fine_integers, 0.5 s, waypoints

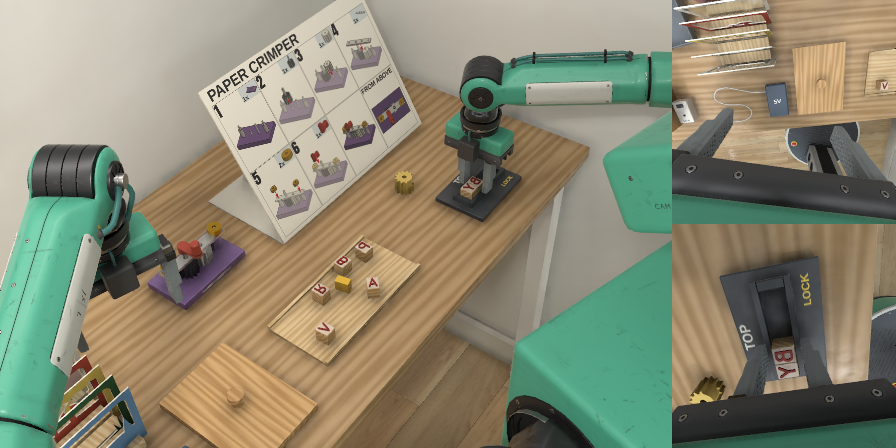R 657 -279 38, 0 0 -100, -96 -29 0, 36. L 520 398 295, 0 0 -100, 0 -100 0, 110. Camera -141 503 1013, 62 -37 -70, -57 -82 -6
65733,-27898,3805,-25233,18708,36,3624,51968,39819,29533,31412,3,-45,11000

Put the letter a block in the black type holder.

65662,-27925,4373,-25211,18701,32,3624,51912,39821,29580,31415,4,-15,11000
